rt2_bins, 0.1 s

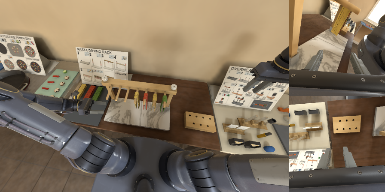R 386 -399 372, 0 0 -100, 0 100 0, 30. L 305 314 145, 18 -96 -23, -91 -26 34, 67. Base. Camera 42 11 731, 55 9 -83, 16 -99 0

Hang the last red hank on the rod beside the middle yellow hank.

0 128 128 128 128 128 128 186 133 143 126 146 142 141 134 128 128 128
